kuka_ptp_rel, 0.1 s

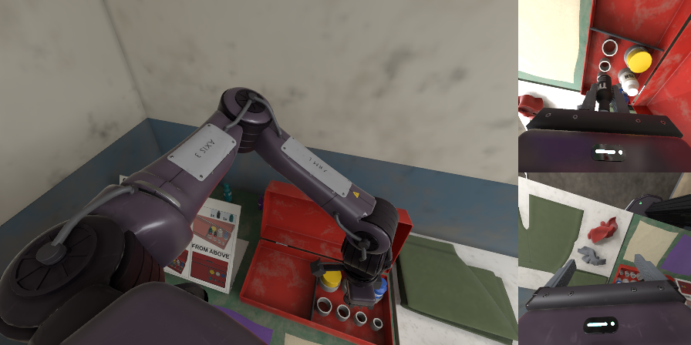R joints 15 130 -2 134 -70 37 89, 319 -354 412, 0 0 -100, -71 71 0, 110. L joints 93 23 -115 106 -57 -8 116, 424 25 165, 10 -14 -99, 82 57 0, 26. Torso joints 854. Base. Head 43 43. Camera 116 53 771, 53 50 -68, 68 -73 0

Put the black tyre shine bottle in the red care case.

R: PTP_REL {A1 -0.06, A2 -0.19, A3 -0.24, A4 0.12, A5 0.12, A6 -0.36, A7 0.06}
L: PTP_REL {A1 -2.51, A2 -1.44, A3 -1.29, A4 -2.82, A5 2.07, A6 -1.19, A7 -1.47}
L: GRIP(14.1)
SET_torso({t1 1.9})
